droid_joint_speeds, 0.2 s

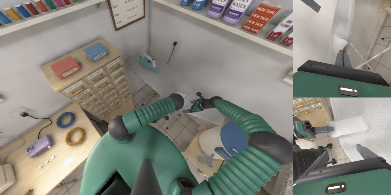R joints 10 60 35 85 -15 36 -67, 557 10 991, 2 37 -93, 100 -5 0, 110. L joints -21 86 -7 119 14 -91 -76, 521 148 892, 93 -4 -36, -36 2 -93, 2. Torso joints 796. Base. Head 43 62. Camera 82 44 1764, 34 32 -88, 69 -73 0

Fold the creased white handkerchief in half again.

[0.00, -0.02, 0.01, 0.00, 0.01, 0.02, 0.00, 0.00, 0.01, -0.08, 0.07, 0.36, -0.02, -0.14, 0.01, 1.00, -0.012, 0.000, 0.000, 0.00, 0.00, 0.00]
